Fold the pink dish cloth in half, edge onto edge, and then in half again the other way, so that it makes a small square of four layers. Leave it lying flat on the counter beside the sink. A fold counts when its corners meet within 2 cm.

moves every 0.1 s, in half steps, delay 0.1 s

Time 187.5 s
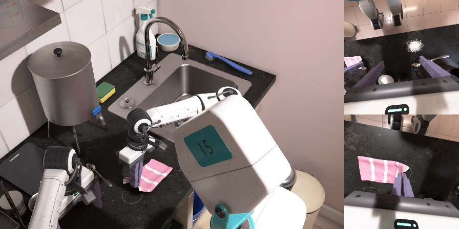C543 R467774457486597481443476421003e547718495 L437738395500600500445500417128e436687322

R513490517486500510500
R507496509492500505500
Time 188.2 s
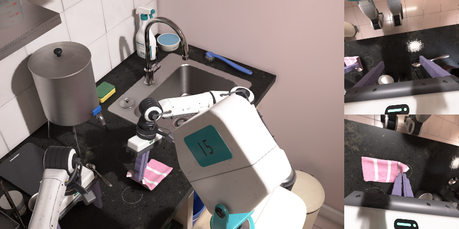C543 R469773460481595475444468423003e554720496 L437738395500600500445500417128e436687322

R521494529483500511500
R530496541479500516500
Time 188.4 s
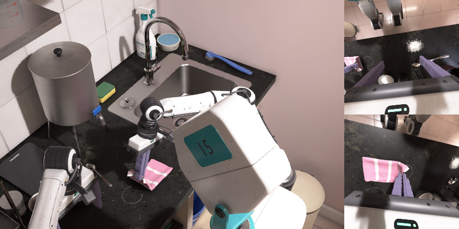C543 R471773462478593471445464425003e560721498 L437738395500600500445500417128e436687322

R534498547476500519500
R536502547471500521500
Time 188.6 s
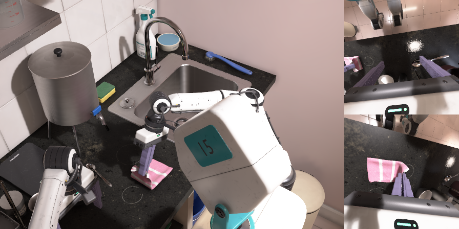C543 R474772467472589463448454428003e569724498 L437738395500600500445500417128e436687322

R535508549472500519500
R533512544483500513500
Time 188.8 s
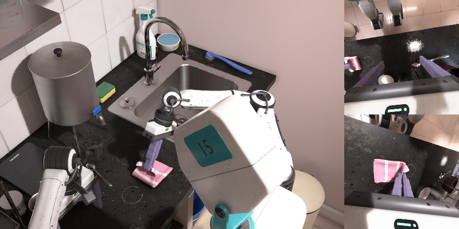C543 R478773472466581453452442434003e577727498 L437738395500600500445500417128e436687322

R527514536492500505500
R519516528e513498499
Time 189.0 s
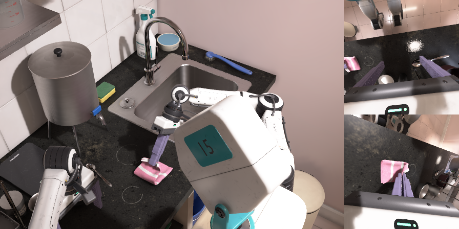C543 R482774477462577449455436437003e581728498 L437738395500600500445500417128e436687322

R515522523
R510530514
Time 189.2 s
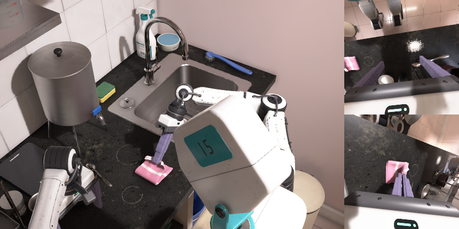C543 R484776480462577448455436438003e582728497 L437738395500600500445500417128e436687322

R506536507500500500515
R503524503
